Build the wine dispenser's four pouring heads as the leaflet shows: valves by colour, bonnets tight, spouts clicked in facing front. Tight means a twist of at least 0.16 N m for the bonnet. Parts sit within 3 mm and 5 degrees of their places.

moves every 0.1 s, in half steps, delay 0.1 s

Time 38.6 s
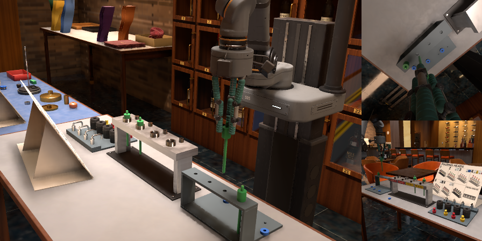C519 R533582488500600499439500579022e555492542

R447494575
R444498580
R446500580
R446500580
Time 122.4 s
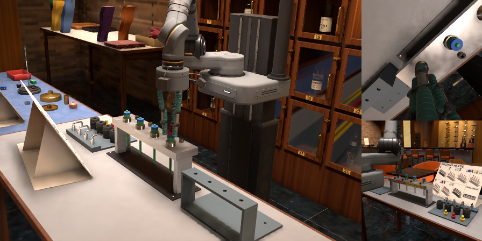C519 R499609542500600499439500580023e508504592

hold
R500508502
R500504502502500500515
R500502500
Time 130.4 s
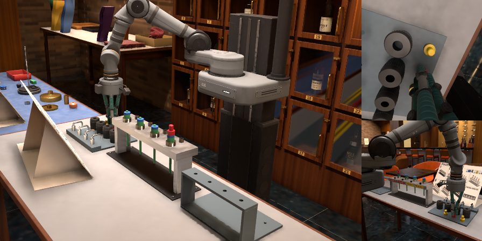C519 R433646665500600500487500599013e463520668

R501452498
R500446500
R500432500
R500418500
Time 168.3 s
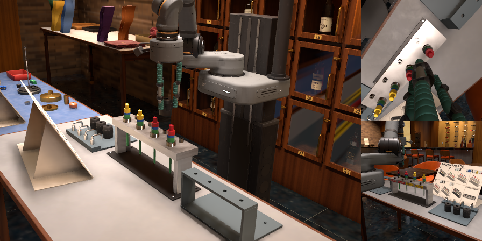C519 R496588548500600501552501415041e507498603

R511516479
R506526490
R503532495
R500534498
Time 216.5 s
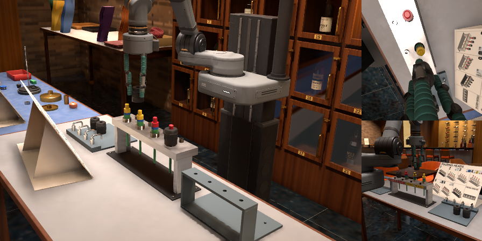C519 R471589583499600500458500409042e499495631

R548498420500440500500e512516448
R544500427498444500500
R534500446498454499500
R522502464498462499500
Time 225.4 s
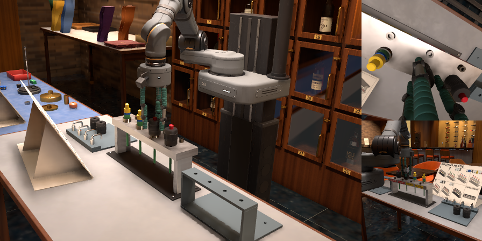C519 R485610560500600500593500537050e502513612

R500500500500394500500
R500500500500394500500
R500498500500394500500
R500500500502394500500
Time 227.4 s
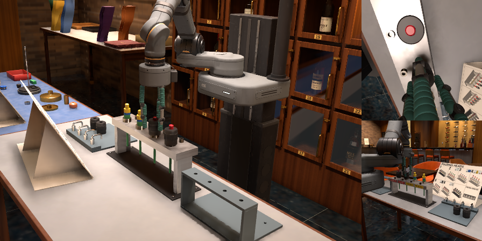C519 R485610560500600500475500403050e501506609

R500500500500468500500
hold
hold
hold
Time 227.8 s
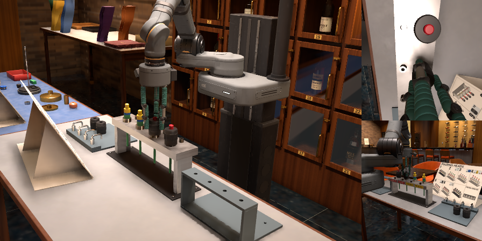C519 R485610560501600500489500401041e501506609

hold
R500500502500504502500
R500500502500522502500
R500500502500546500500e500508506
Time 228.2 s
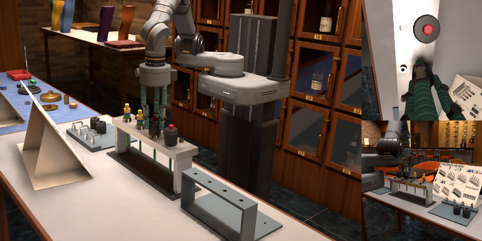C519 R485610560500600500482500402041e501506609

R500500502500574500500
R499500502500596500500
R499500502502604500500
R499500502500606500500
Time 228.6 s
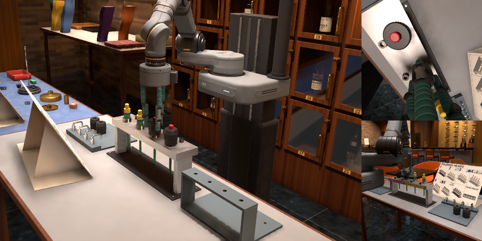C519 R485610560500600500432500427041e501507609

R499500502500606500500
R500500502500606500500
R500500502500606500500
R499502502500606500500
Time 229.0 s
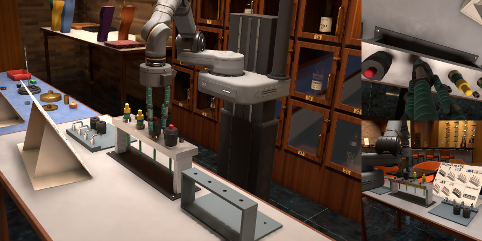C519 R486610560500600500400500499041e501507610

R499502502500606500500
R500502502500606500500
R500502502500606500500
R499502502500604498500e502518510
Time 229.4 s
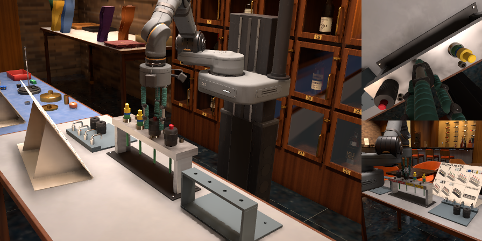C519 R486610560500600500437500578041e501508610

R499500502500606500500e503520512
R500500502500606500500
R500500502500606500500
R500500502500606500500
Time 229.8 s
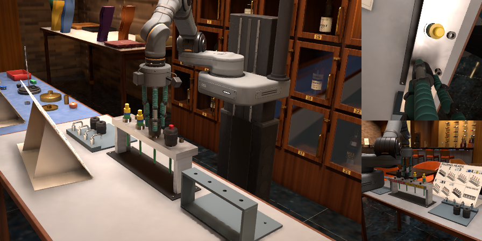C519 R485610560500600500514500599041e502511611

R499500502500606500500
R499500502500606500500
R499500502500606500500e504512507
R500500502500606500500
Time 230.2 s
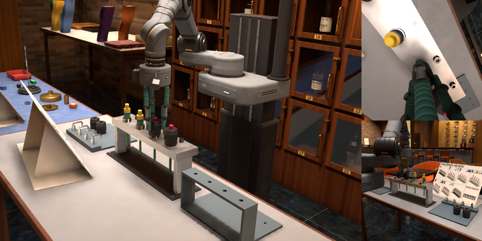C519 R485610560500600500581500559041e502513612

R499500502500606500500
R499500502500602500500
R499500502500582500500
R499500502500560500500
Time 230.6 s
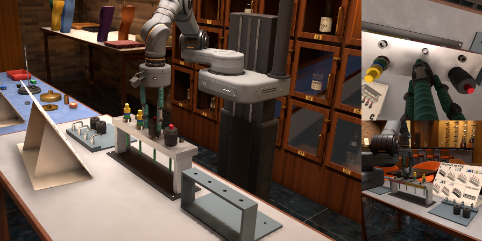C519 R485610560500600500599500490041e502514612

R499498502500532500500
R499498502500510500500
hold
hold
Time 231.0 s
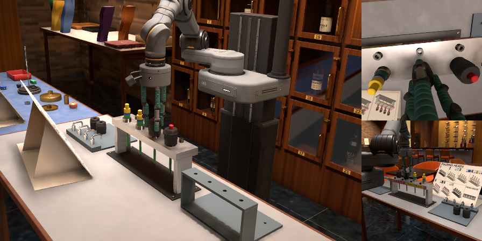C519 R485610560500600500597500475041e503515612

R499498502500500500509
hold
R499500502500498500500
R500500500
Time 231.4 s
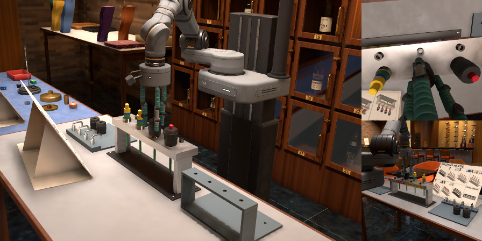C519 R485610560500600500597500474050e502514613

R500500498500488500500
R501500498500466500500
R500500500500440500500
R500500500500414500500
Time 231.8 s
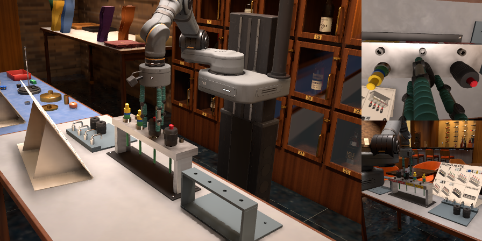C519 R485610560500600500600500493050e502514612

R500500500500398500500
R500500500500394500500
R502500500500394500500
R500500500500394500500e500496500
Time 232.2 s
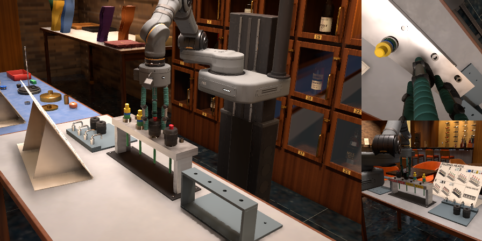C519 R485610560500600500570500571050e502511611

R500500500500394500500e500498500
R500500500500396500500e497494497
R500500500500396500500e499492496
R500500498500394500500e500494500
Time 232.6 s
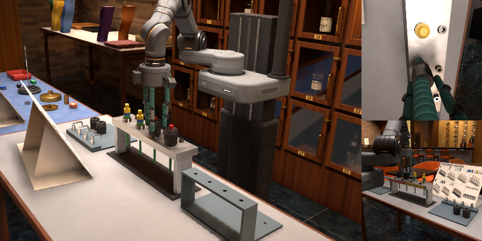C519 R485610560500600500508500600050e501510611

R500498500500392500500e497492497
R503502503500394500500
R500500498500396500500
R500500498500396502500
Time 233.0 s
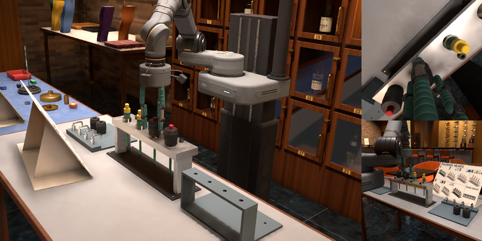C519 R485610560500600499433501574050e501509611

R500500502500394502500
R500500500502394500500
R500500500502394500500
R500500498500394500500
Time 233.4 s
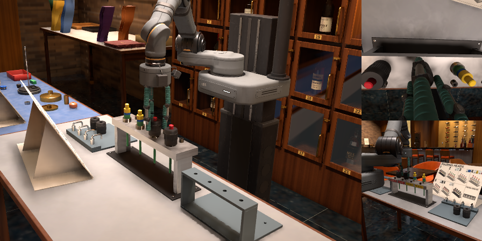C519 R485610560500600500400500503050e501507610

R500500500500394500500
R500500500500394500500
R500500500500396500500
R500500500500396502500e500502500
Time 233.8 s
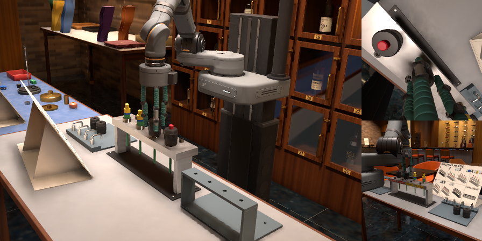C519 R485610560500600499436500423050e501506609

R500500500500406502500e502504500
R500500502500428500500
R500502502500456500488
R500500498500480500500
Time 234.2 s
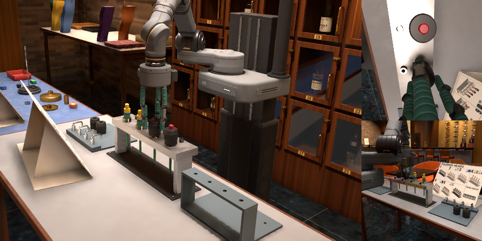C519 R485610560500600500487500401049e501506609

hold
hold
hold
hold
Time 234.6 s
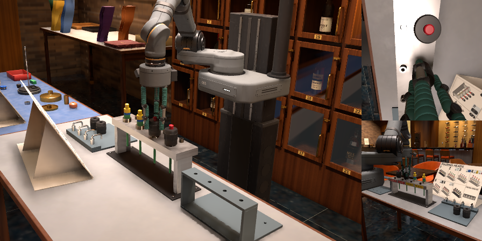C519 R485610560500600500489500401041e501506609

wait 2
R500500502500512500500
R500500502500534500500
R500500502500560500500
R500500502502586500500
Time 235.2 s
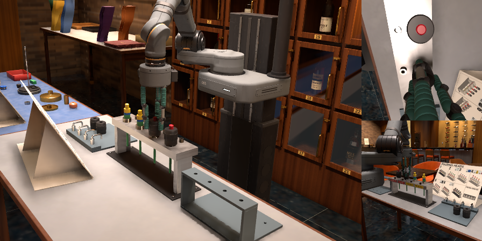C519 R486610560500600499471499404041e501506609

R500500502502600500500
R499500502500606500500e499508504
R499500502500606500500e500510506
R499500502500606500500e501506504
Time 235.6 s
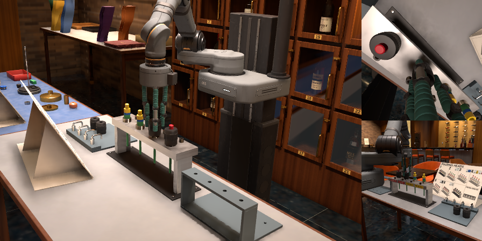C519 R486610560500600500413500450041e501507609

R499500502500606500500
R499500502500608500500
R499502502500606500500
R499502502500606500500
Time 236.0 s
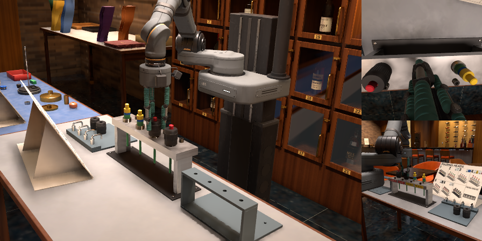C519 R486610560500600500407500538041e501508609

R499502502500608500500
R499500502500608500500e504512507
R499500502500606500500e502514508
R499500502500606500500e501510504
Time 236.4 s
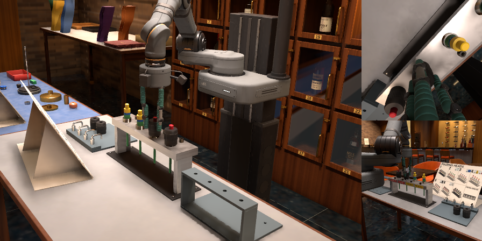C519 R485610560500600500455500589040e501509610

R499500502500606500500e501506504
R501500504500606500500e504506507
R500500502500606500500
R500500502500604500500
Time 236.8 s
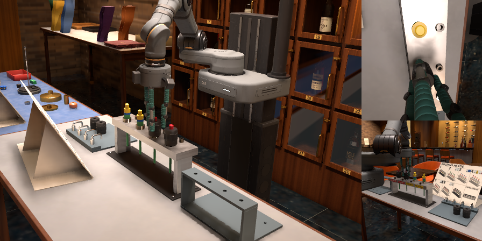C519 R485610560500600500543500591040e502511611

R499500502500606500500
R499500502500606500500
R500500502500606500500
R500500502500606500500
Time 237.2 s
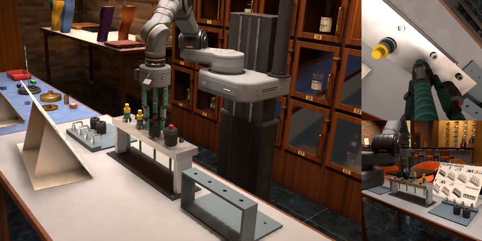C519 R485610560500600500591500541040e502512611

R500500502500592500500e503512505
R500500502500572500500e503512505
R500500502500546500500
R500500502500520500500
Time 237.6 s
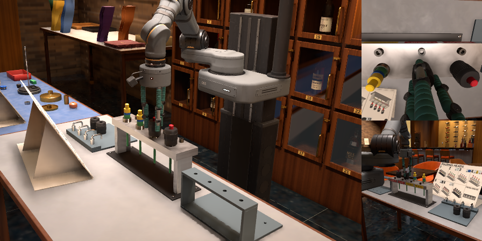C519 R485611560500600500598500480040e502514612

hold
hold
R500500502500500500509
hold
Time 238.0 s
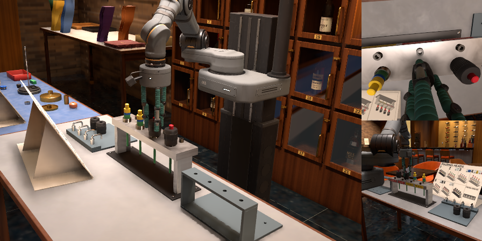C519 R485611560500600500597500475041e503514612

hold
hold
R500500500500496500500
R500500500500476500500
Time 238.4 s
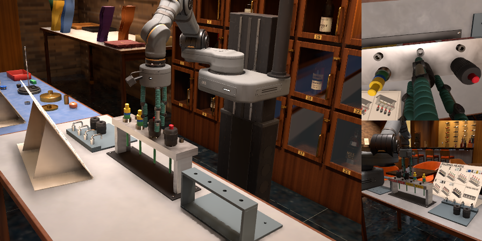C519 R485611560500600500597500475050e503514612

R500500500500452500500
R500500500500426500500
R500500500500406500500
R500500500500396500500
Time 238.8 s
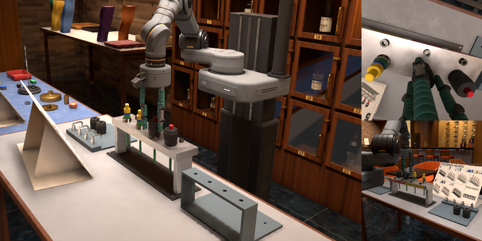C519 R486611560500600500596500528050e502513612

R500500500500394500500
R500500500500396500500e500498500
R500498498500394500500
R500500500500394500500
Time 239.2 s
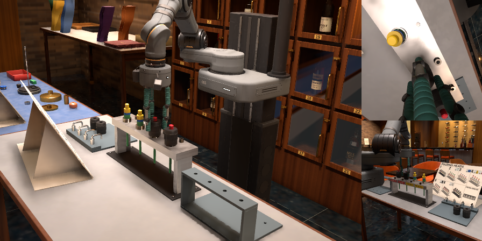C519 R485610560500600500546500589050e502511611

R500500500500396500500
R500500500500394500500
R500500500500394500500
R500500500500394500500e497500497
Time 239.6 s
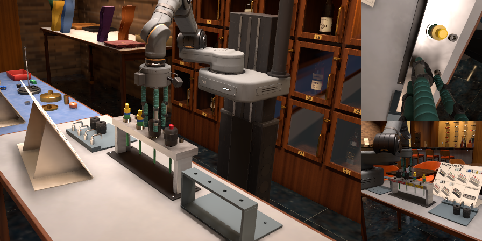C519 R486611560500600500477500597050e501509611

R500500500500394500500
R500500500502396500500
R500498498500396502500
R500502500500394500500
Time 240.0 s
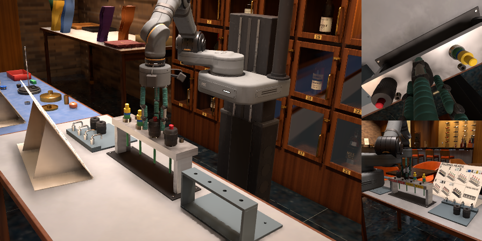C519 R486610560500600500414500551050e501509610

R500500500500394500500
R500500500500394500500
R500500500500394500500
R500500500502396501500
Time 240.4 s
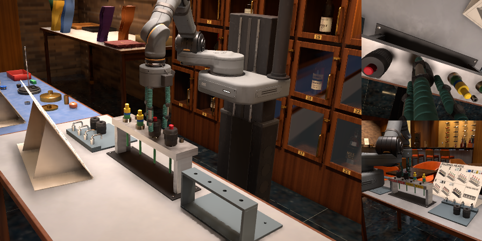C519 R486611560500600499404500473050e501507609

R500500500500394502500e500502498
R500500500500394500500e500502500
R500500502500398500500e500498498
R500502500500416500500
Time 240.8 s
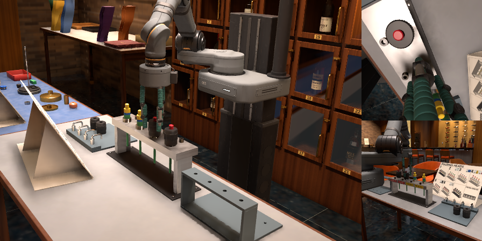C519 R486610560500600500461500408050e501506609

R500500498500440500486
R500500500500468500500
R500500500
hold
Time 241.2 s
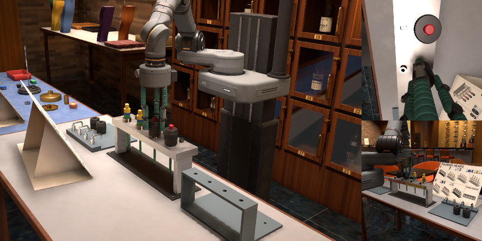C519 R486611560500600500489500401043e501506608

hold
hold
hold
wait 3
R500500500500504500500
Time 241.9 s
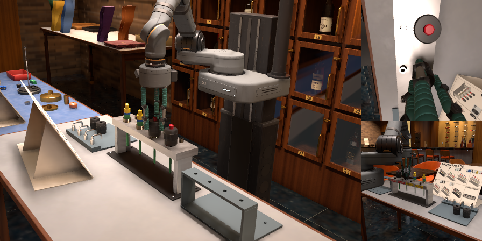C519 R486611560500600500488500401041e501506608

R500500500500522500500
R500500500500546500500
R500500500500574500500
R500500500500594500500
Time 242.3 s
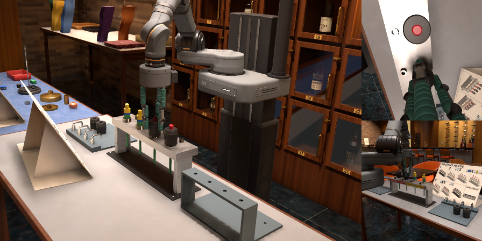C519 R486611560500600500456500410041e501506608

R500500500500604500500e501508504
R500500500500606500500e501510504
R500500500500606500500e500506502
R498500500500604500500e498504500
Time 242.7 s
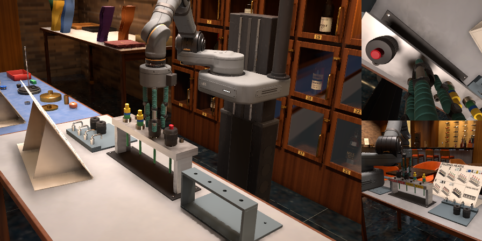C519 R486611560500600500409500460041e501507609

R499500502500606500500
R499500502500606500500
R499500502500608500500
R499500502500608500500
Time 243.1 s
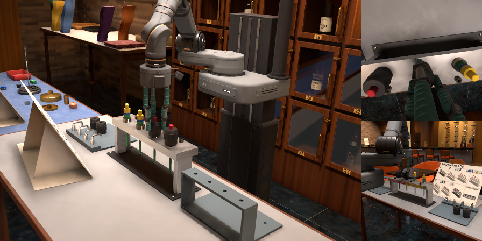C519 R486611560499600500412500547041e501508609

R500500502500606498500
R500500502500604500500
R500500502500606500500
R500500502500608500500
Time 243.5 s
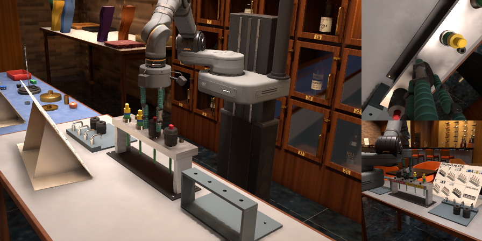C519 R485611560500600500473500596041e501509609

R500500502500606500500
R500500502500606500500
R500500502500606500500
R500500502500606500500
